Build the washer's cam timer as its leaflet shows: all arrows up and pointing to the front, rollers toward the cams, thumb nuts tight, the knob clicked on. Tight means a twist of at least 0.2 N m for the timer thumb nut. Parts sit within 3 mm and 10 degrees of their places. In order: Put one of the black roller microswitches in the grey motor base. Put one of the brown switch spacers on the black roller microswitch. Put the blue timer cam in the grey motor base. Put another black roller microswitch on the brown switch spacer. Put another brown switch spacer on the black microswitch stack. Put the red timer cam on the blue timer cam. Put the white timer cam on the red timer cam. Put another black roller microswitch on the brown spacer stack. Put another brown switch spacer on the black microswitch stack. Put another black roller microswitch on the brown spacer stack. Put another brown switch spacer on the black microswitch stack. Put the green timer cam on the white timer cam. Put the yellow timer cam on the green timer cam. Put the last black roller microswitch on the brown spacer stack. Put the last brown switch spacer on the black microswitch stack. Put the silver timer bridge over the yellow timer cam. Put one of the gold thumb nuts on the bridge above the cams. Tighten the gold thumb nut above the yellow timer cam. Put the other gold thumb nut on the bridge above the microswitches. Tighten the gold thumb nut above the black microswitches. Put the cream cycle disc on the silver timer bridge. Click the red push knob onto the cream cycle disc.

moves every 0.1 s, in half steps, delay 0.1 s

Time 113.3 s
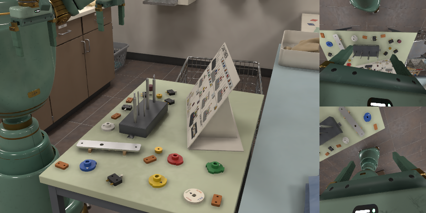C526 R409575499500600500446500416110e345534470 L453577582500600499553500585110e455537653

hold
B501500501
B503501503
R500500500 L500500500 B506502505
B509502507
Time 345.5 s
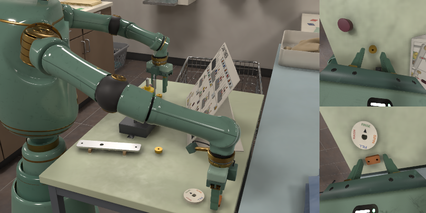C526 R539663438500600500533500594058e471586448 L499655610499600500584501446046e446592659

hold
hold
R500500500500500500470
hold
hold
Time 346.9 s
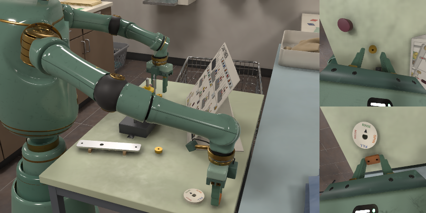C526 R539661439500600500533500594040e470585447 L499655610499600500584501446046e446592659

R487448512500484500500
R478442520500478500500
R469440534501470501500
R457444548501466501500
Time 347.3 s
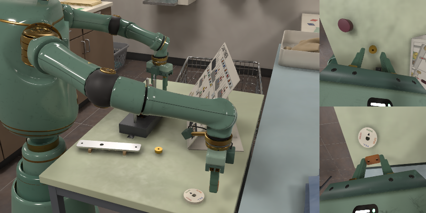C526 R536650441501600499522501598040e465579441 L499655611499600500584501446046e446592659

R448448559501466501500
R443450566501466501500
R440450571501464501500
R440454571501464501500
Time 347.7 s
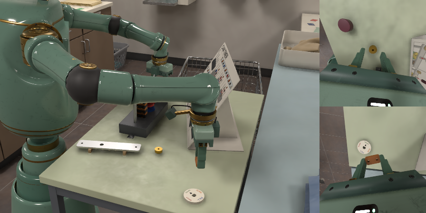C526 R526639453501600500496500600040e457574433 L499655611499600500584501446046e446592659

R439456572501466501500
R439456575501466501500
R442458575500464503500
R446464580500464503500
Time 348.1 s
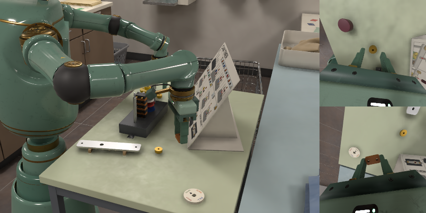C526 R514629469501600500471501596040e452571430 L499655611499600500584501446046e446592659

R450470584501466501500
R454476589501466501500
R458478590501464501500e537484526
R462484597501464501500
